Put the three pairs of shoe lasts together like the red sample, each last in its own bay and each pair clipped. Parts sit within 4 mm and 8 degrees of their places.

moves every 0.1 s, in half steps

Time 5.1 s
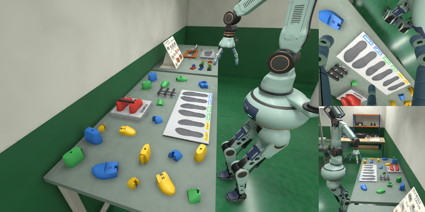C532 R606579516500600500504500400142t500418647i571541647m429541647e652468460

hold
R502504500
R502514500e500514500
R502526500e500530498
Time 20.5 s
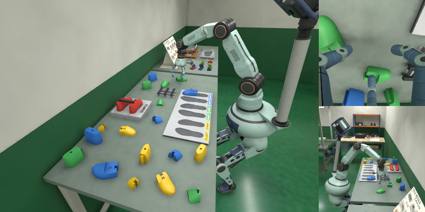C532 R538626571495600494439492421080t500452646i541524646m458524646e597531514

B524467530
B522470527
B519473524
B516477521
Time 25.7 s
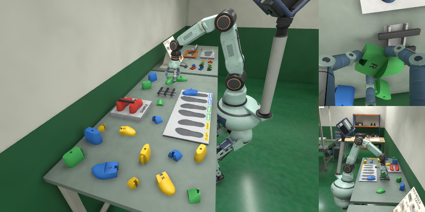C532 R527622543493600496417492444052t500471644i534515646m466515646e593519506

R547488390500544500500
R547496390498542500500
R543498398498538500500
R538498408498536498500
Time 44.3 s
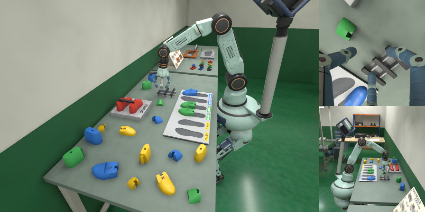C532 R501624514493600501510500599063t500460647i534519647m466520646e585522499

R424498591498564500500
R424500591498564500500
R425500589498564500500
R426500591498564498500
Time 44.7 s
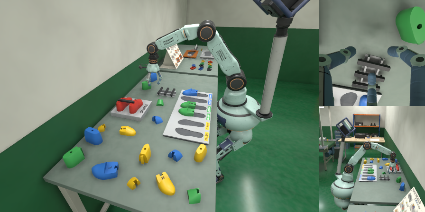C532 R485623534495600501556502583066t500459647i536520647m464521647e569532508

R427500589498562498500
R431502582498558500500
R438506574498550500500
R456510552500536500500
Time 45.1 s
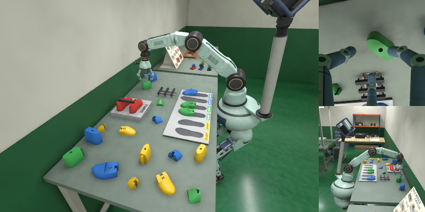C532 R471624552497600500585502553067t500459647i536520647m464521647e555549520

R474512528500520502500
R489508511502508502500
hold
R500500498500500500500
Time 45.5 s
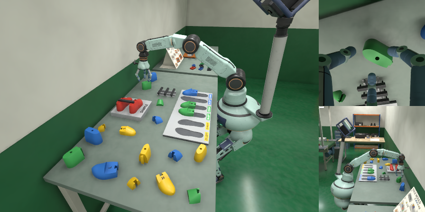C532 R469625554497600501588502548067t500459647i536520647m464521647e552554522

hold
hold
R500510500
R500522500
R500540502
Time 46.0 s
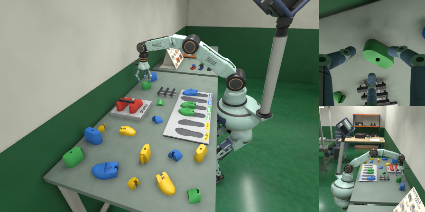C532 R469627554497600501588502548067t500459647i536520647m464521647e551554522

R500554502
R500558500
R500552498
R500540498
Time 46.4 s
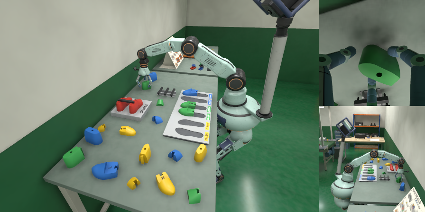C532 R469639554497600501588502548067t500459647i536520647m464521647e550557523

R498526500
R500512500
hold
hold
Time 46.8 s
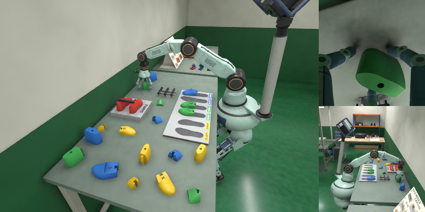C532 R469643554497600501588502548067t500459647i536520647m464521647e549558523

Rt500506500i494497500m505497500
Rt500513500i489494500m510494500
R498498500t500513500i489494500m510494500
Rt500512500i489494500m511494500
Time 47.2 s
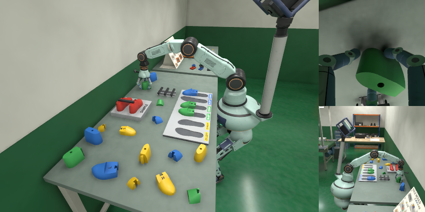C532 R469642554497600501588502548049t500469647i529516647m470517647e549558523

Rt500501499i497499499m503499499
Rt500505497i490495496m510495496
Rt500510495i483491492m517491492
Rt500513495i481490491m519490492
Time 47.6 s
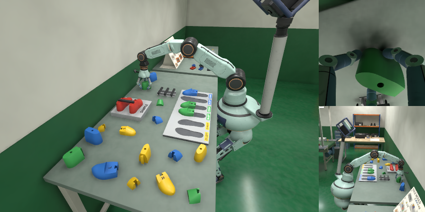C532 R468642554497600501588502548046t500471646i528515647m471515647e549558523

hold
Rt500511496
Ri482492493m519492493
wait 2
R502484498
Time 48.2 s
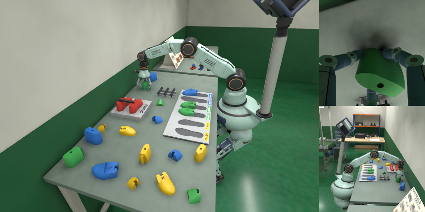C532 R468642554497600501588502548045t500472646i527515646m471515646e549558523

R504468498
R509454491500494500500
R520450480500486500500
R539458458502472500500
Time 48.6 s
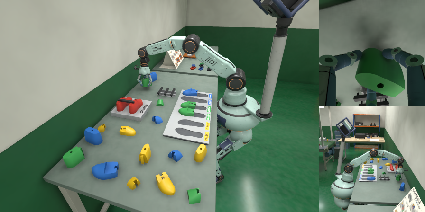C532 R471634552496600501585503552045t500472646i527515646m471515646e553552521

R559474439502458500500
R574480423502448498500
R581484417500444498500
R585486412500442498500
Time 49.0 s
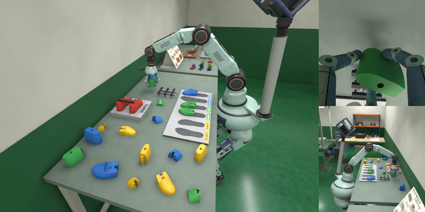C532 R485629536496600501560502580045t500472646i527515646m471515646e566536510

R587488414502442496500
R585488414502442496500
R582488410500442498500
R582488410500440498500
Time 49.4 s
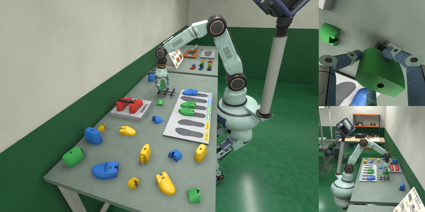C532 R504627517496600501521500598045t500472646i527515646m471515646e582524501

R583488412500440496500
R583490414500442496500
R583492414500442498500i482493493m520493493
R583494412500442498500
